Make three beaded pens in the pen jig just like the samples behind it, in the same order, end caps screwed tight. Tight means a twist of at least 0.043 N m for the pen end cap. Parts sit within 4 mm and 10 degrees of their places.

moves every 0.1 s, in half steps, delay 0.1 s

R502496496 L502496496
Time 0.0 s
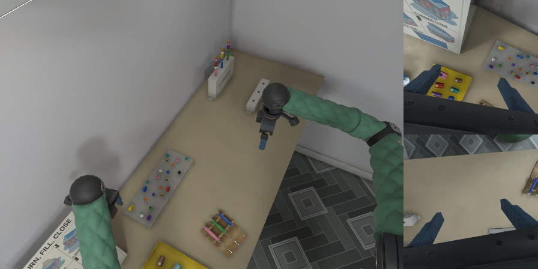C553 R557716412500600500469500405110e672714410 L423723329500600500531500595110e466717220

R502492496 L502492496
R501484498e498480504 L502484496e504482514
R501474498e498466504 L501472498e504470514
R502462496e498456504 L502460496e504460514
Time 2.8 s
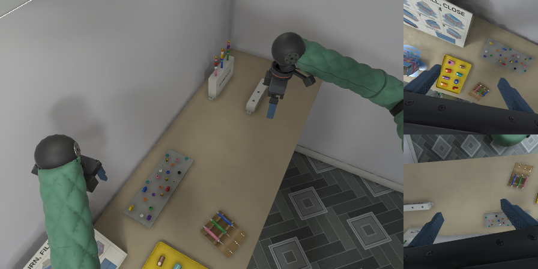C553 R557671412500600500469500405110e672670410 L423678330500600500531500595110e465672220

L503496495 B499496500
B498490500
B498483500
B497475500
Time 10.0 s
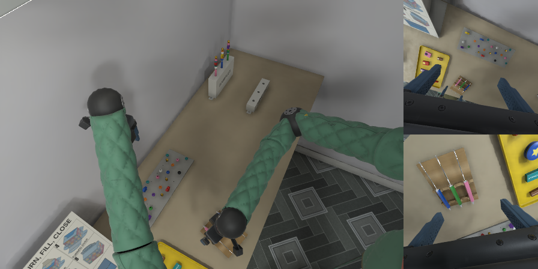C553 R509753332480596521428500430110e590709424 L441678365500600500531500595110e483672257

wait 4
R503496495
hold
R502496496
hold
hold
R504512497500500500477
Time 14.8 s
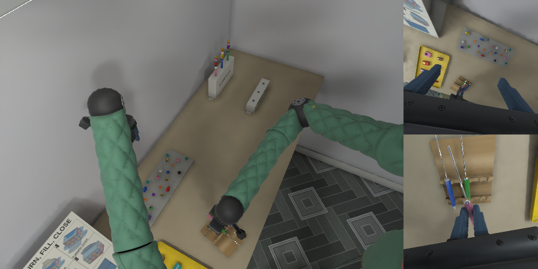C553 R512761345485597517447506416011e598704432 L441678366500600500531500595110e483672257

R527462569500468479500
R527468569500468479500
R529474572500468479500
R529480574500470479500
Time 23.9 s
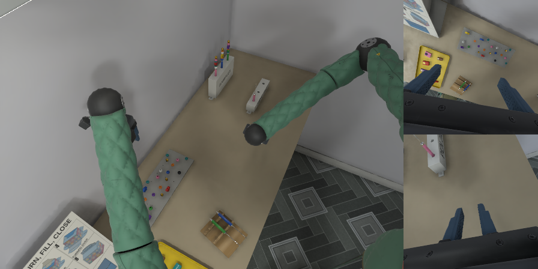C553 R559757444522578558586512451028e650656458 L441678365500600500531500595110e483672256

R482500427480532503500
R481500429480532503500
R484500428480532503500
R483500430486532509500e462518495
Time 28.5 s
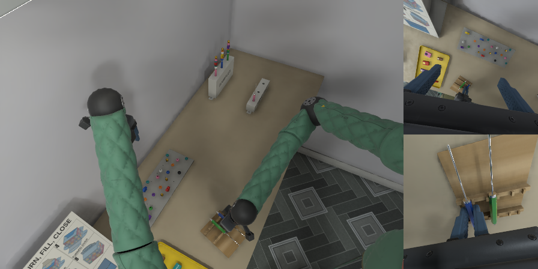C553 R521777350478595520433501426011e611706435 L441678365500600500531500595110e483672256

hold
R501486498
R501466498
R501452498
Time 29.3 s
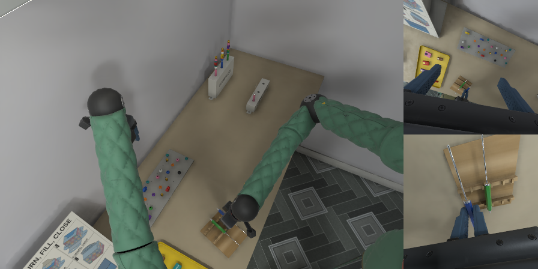C553 R521767350478595520433501426011e611703437 L441678365500600500531500595110e483672256

hold
hold
R505490507499496497500
R510482519499488493500e506470519
R517470536499480488500e514454530
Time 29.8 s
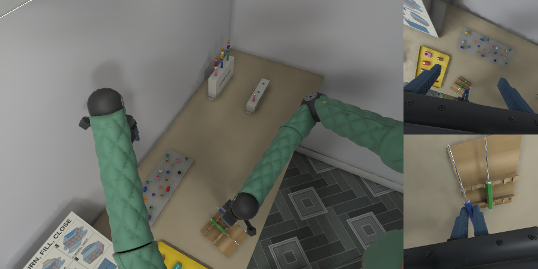C553 R522766351480596519435501424011e611702437 L440678366500600500531500595110e483672257

R522462548500476484500e521444536
R527460555500472482500
R527460560501468480500
R529464565500468479500
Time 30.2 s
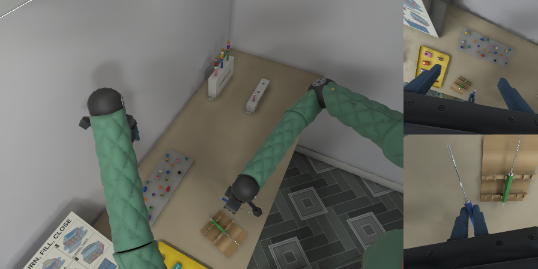C553 R526759363488598516452508413011e616691445 L441678366500600500531500595110e483672257

R529468565500470479500
R529474565500470479500
R530480568500468479500
R532484572500468479500
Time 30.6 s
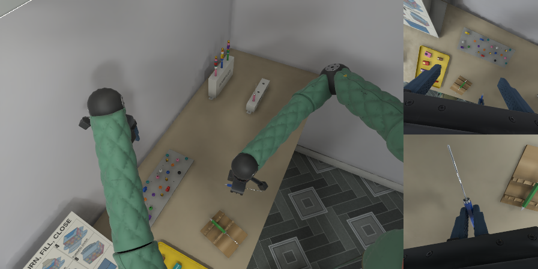C553 R533753378499599514476513404011e625678451 L441678365500600500531500595110e483672256

R532490572501470480500e528460515
R532494572501470480500
R533494574501468480500
R533496574500468479500
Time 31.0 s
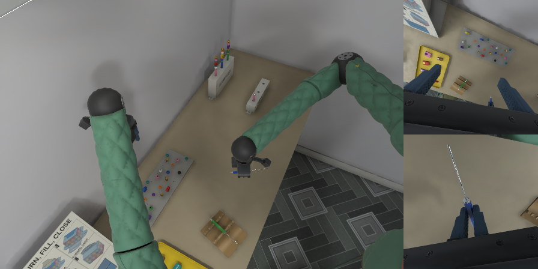C553 R539752394511598515502515401011e634669455 L441678366500600500531500595110e483672256

R533496574500468479500
R532494576501468480500
R531494573501470480500
R531496573501470480500
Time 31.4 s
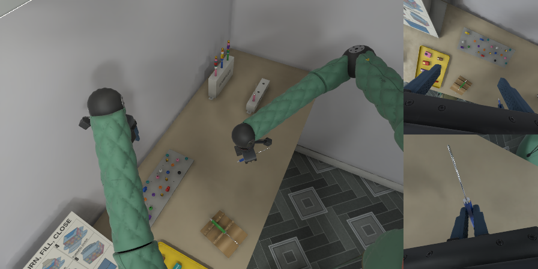C553 R546751412521596519528513405011e642663457 L441678366500600500531500595110e483672256

R530496575501470480500
R532496576501468480500e510482503
R532496576501468480500
R530494575501468480500
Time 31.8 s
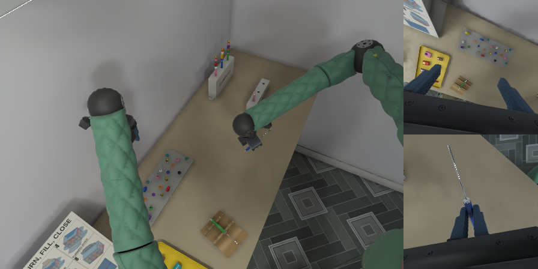C553 R553751429530592525551507415011e647658458 L441678366500600500531500595110e483672256

R531494573503468481500
R528494576511470488500
R525494577517470493500
R525494577520468497500
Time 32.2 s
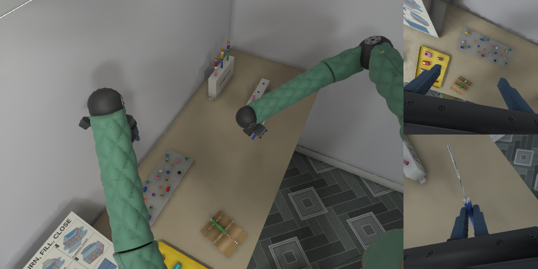C553 R559751446533587537571503429011e652654458 L441678366500600500531500595110e483672256

R524494574522468498500
R522496573522468498500
R522496573522468498500
R523494576522468498500
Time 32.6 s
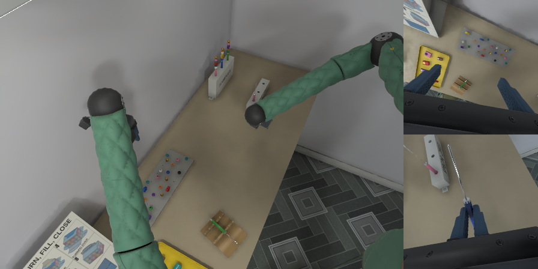C553 R564751463524579557586510450011e660650458 L441678365500600500531500595110e483672256

R520494574519468499500
R522496573522468498500
R523496571522468498500
R521494570521468500500
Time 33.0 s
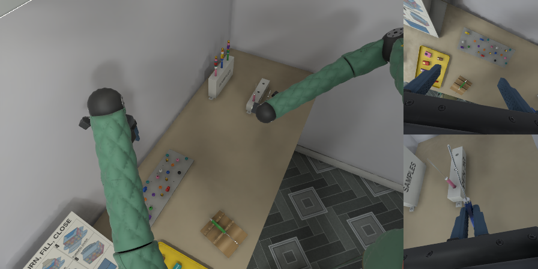C553 R569751480510568572595514474011e669646457 L441678366500600500531500595110e483672256

R521494570521468500500
R522494573520468497500
R522494578520468497500
R521494584521468500500
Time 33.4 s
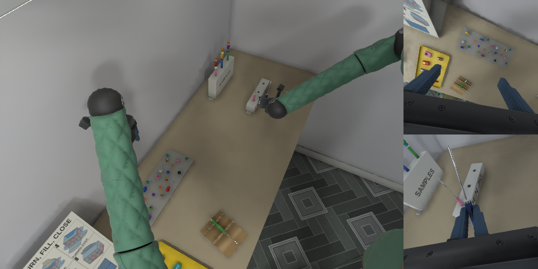C553 R573750497492557582599514500011e677641455 L441678365500600500531500595110e483672256

R519496583519468499500
R513496577519468499500
R505496568521468500500
R498496555522468498500
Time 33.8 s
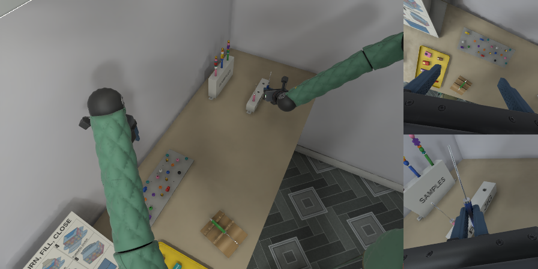C553 R576750515473545585596510525011e682637454 L441678366500600500531500595110e483672256

R491496547520468497500
R477500547519470499500
R468504547516472500500
R473508529512480499500
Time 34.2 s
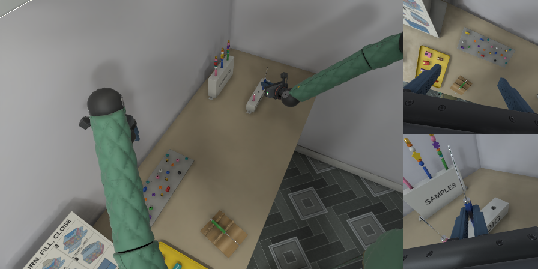C553 R573751527454533582588503548011e681638454 L441678365500600500531500595110e483672256

R485508515507488499500
R495502502504494500500
hold
hold
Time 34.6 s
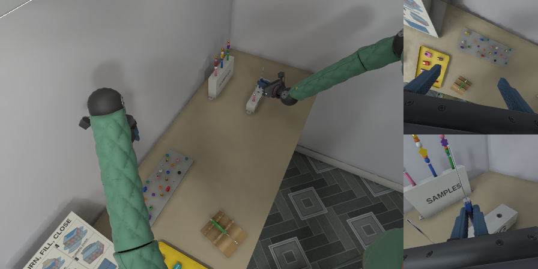C553 R570753530447529580583500555011e678641455 L440678366500600500531500595110e483672256

R501496498
R501500498
R501508498
R501518498
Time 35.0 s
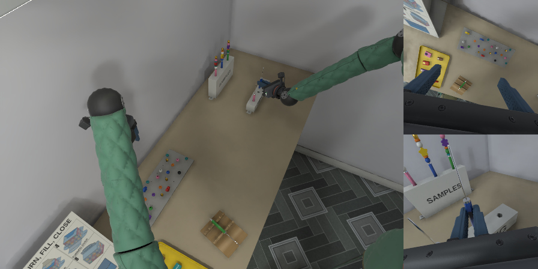C553 R570753530447529580584500555011e678641455 L441678365500600500531500595110e483672256

R500526496
R502530496
R501530498
R502530496e466532504
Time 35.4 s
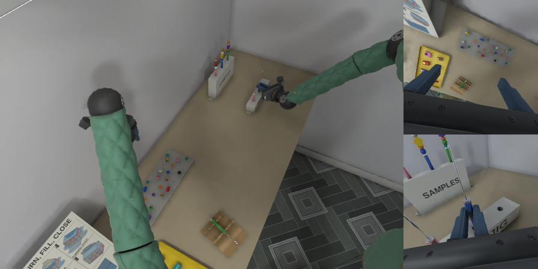C553 R570760530447529580583500555011e675645455 L440678366500600500531500595110e483672256

R502526496e469530504
R501520498e469528504
R501512498
R501500498
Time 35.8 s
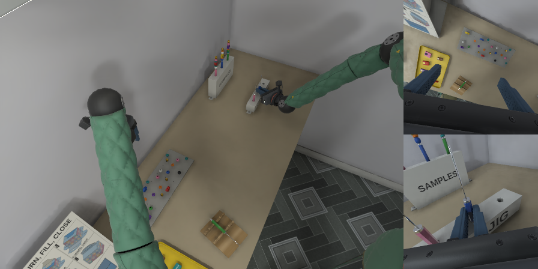C553 R570766530447529580584500555011e671649456 L440678366500600500531500595110e483672256

hold
hold
R501498498500500500517
hold
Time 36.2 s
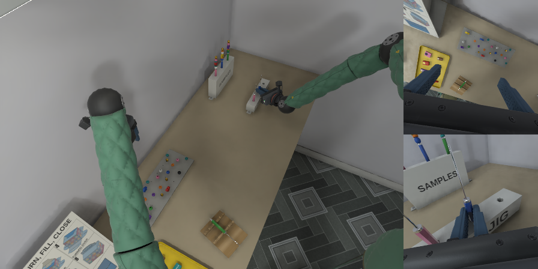C553 R570766530447529580584500555011e671649456 L441678365500600500531500595110e483672256

hold
hold
R504494493
R511488483
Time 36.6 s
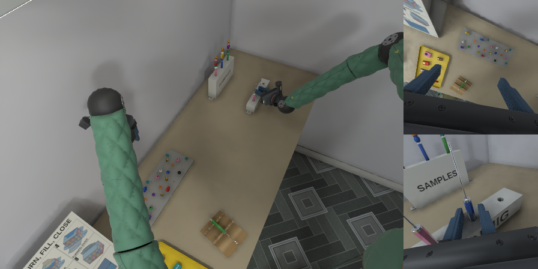C553 R569766530447529580584500555028e671649456 L440678366500600500531500595110e483672256

R520482472
R527474453497504501500
R529468434493510501500
R520466424487520502500
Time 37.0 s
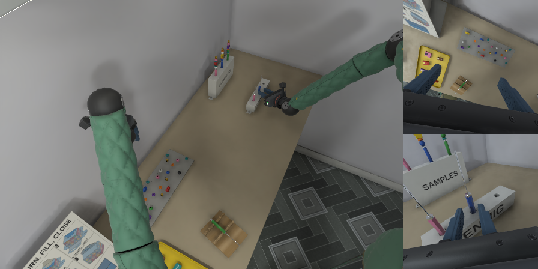C553 R574763522449530581585501553028e675645455 L441678366500600500531500595110e483672256

R507470422483528502500
R498476427480530503500
R494482426480532503500
R489486426480534503500
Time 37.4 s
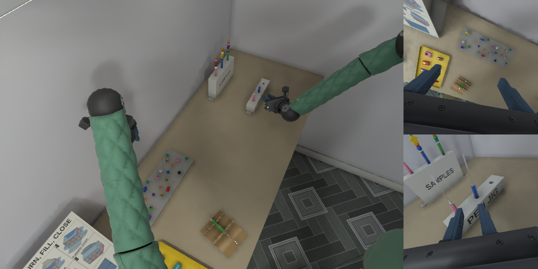C553 R575757506465540585594509534028e679640454 L440678365500600500531500595110e483672256

R488490425480532503500
R485492422480532503500
R482494423480532503500
R481496422480534503500
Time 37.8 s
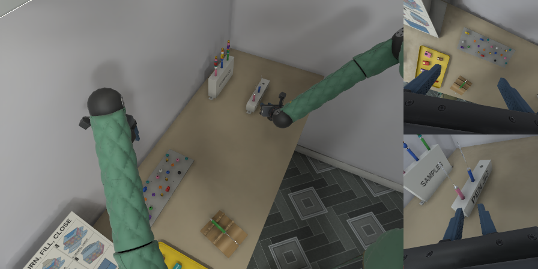C553 R573756490485552584599514509028e676642455 L441678366500600500531500595110e483672256

R480498423480534503500
R478500422480532503500
R478502422480532503500
R478500422480534503500e440534507
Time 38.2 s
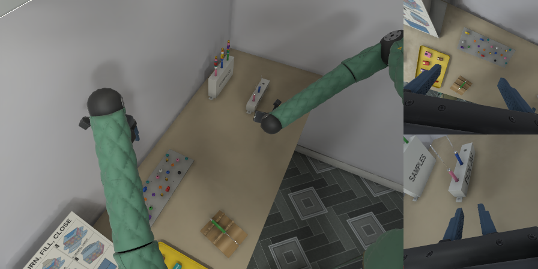C553 R568756473503564577597516483028e669648456 L440678365500600500531500595110e483672256

R477498420478534502500e438532506
R477498420480532503500e439530504
R480500419480532503500
R479498416480532503500
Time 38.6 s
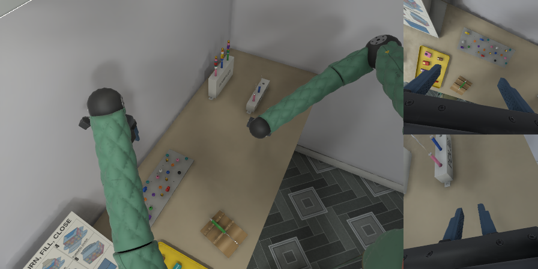C553 R563757456519575563589513457028e659653457 L440678366500600500531500595110e483672256

R480498419480532503500
R478500418478534502500
R478500418478534502500
R476500417480532503500
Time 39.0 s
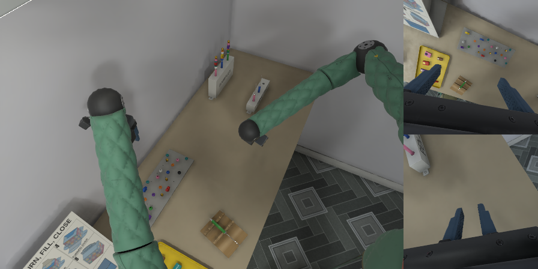C553 R558758439531584544576507435028e650658457 L441678365500600500531500595110e483672256

R475500419484530505500
R473500422489532512500
R472500424497532519500
R472500424500532521500e464522495
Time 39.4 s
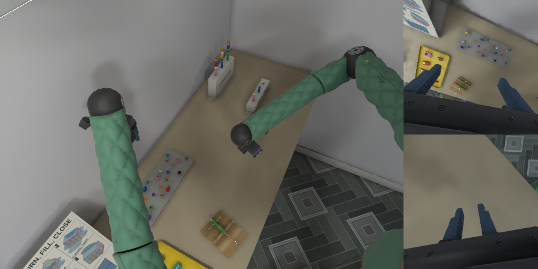C553 R552758422533590528558504418028e642663457 L440678366500600500531500595110e483672256

R472502424499532520500
R471502426499532520500
R471502426501532519500
R471502426500532521500
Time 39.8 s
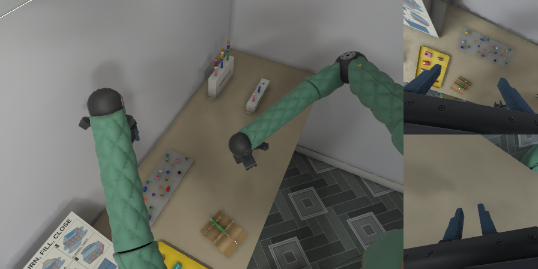C553 R546759406525595521535511407028e637668455 L440678365500600500531500595110e483672256

R471502426500530521500
R473502427500530521500
R471502426500532521500
R471502428500532521500e463534485
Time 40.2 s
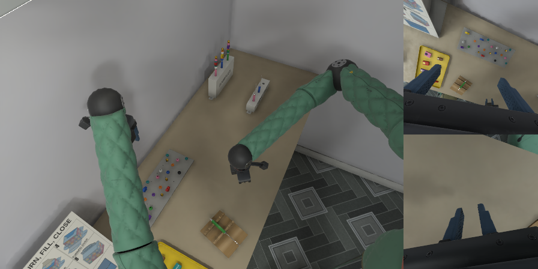C553 R539760390515597517510515402028e631675453 L440678365500600500531500595110e483672256

R469504427499532520500e459534483
R469504427500532521500
R472502429500530521500
R473500427500530521500
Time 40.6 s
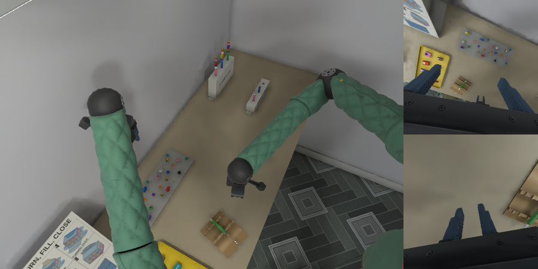C553 R532762374503599515483515403028e623683449 L440678365500600500531500595110e483672256

R471500428500532521500
R471502428500532521500
R470502425500532521500
R468504424500530521500e452552459
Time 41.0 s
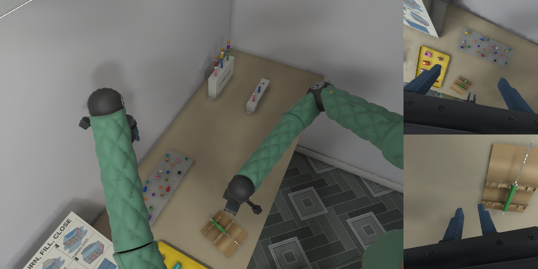C553 R525762359492598515458511410028e615694443 L441678365500600500531500595110e483672256

R465506420500530521500e447554454
R470510432500530521500
R477514449500528518500
R485518469501518512500
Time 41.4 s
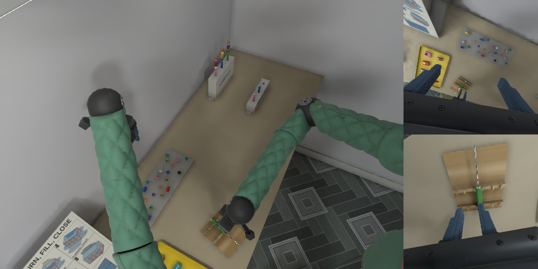C553 R518765344481596519437503422028e606705434 L440678365500600500531500595110e483672257

R490520485502508505500
R496512495
hold
R502496496499500502500
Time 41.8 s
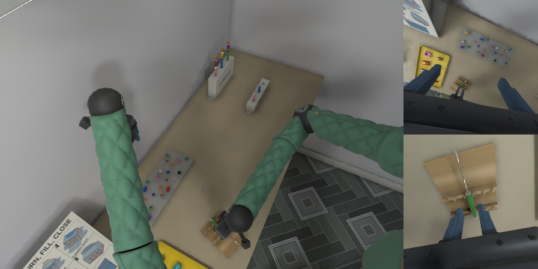C553 R516768341479596520432501426028e604711429 L441678366500600500531500595110e483672257

R502496496
hold
R501498498
R498506499
R497516501
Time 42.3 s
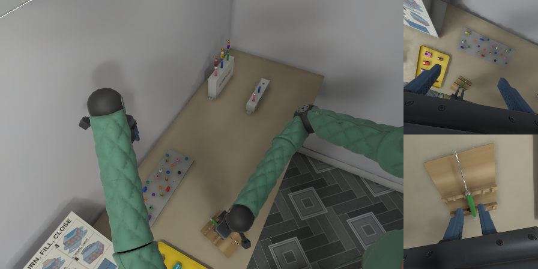C553 R516768341478596520432500426028e604711430 L441678365500600500531500595110e483672257

R495526502
R494530503e496504495
R496526503502498501500
R496520503
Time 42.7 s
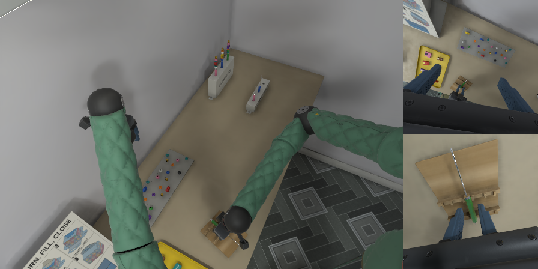C553 R515774342479596520432500426028e605712429 L441678365500600500531500595110e483672257

R500510500500500500500
R501502498
hold
R501496498500500500480
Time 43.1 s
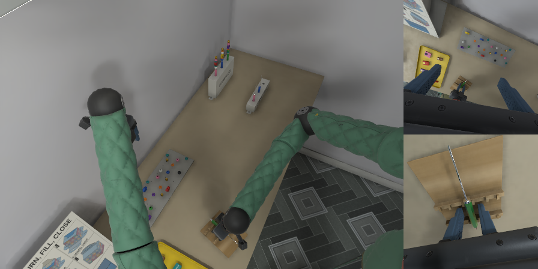C553 R514777343478596520433500426028e605713429 L441678365500600500531500595110e483672257

hold
hold
hold
hold
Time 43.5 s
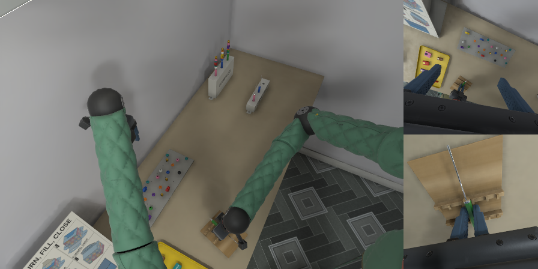C553 R514777343478596520433500426011e605713429 L440678365500600500531500595110e483672257

hold
R502494496
R502476496
R501456498
R501452498
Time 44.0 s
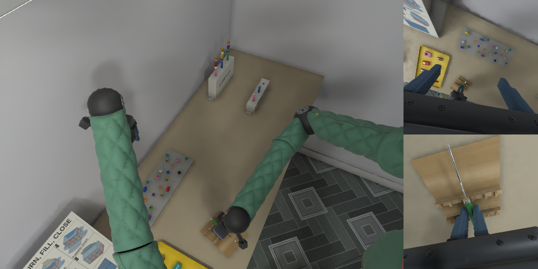C553 R514774342478596520433500426011e605712429 L441678366500600500531500595110e483672257

R501458498
R501474498
hold
hold
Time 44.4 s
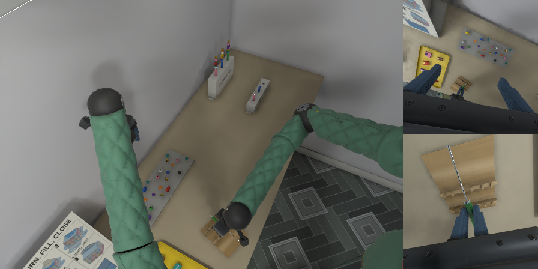C553 R514767343478596520433500426011e604710430 L441678365500600500531500595110e483672257

R505490507502494496500e494482511
R513480523501488494500
R520466540499482488500
R527458555500476484500
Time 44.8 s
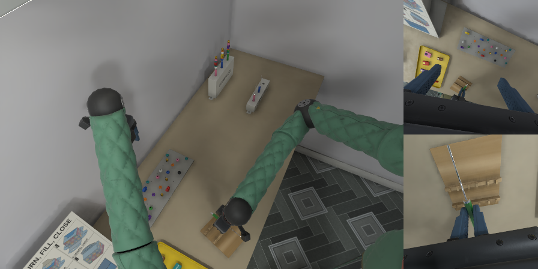C553 R516765346481596519438503422011e605706433 L440678366500600500531500595110e483672257

R531454566499472481500
R535456571500468479500
R537462576500468479500
R538470577500468479500e541434538
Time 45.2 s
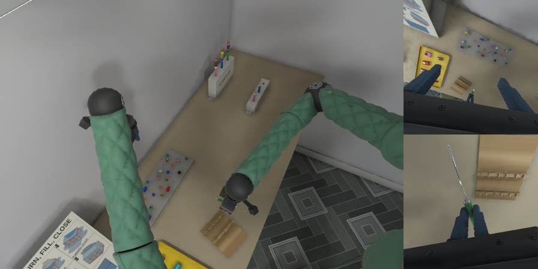C553 R523755361490598515457510410011e613693443 L441678366500600500531500595110e483672257

R539476580501468478500
R538484582502468479500
R538490582501470480500
R539494584500470479500
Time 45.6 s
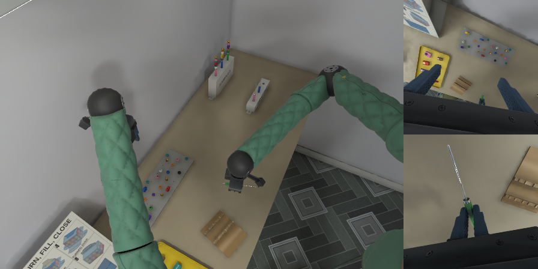C553 R531752380502599515483515403011e624680451 L440678365500600500531500595110e483672256

R537496583500468479500
R537496583501468480500
R540494587501468480500
R540494587500468479500e531466510
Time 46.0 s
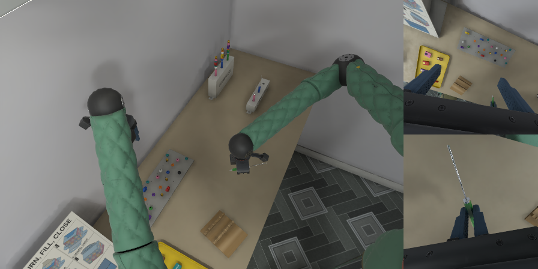C553 R539751399514598516509515402011e635670455 L441678366500600500531500595110e483672256

R540496582500470479500e525468509
R537496583501470480500
R538494586501468480500
R540494587501468480500
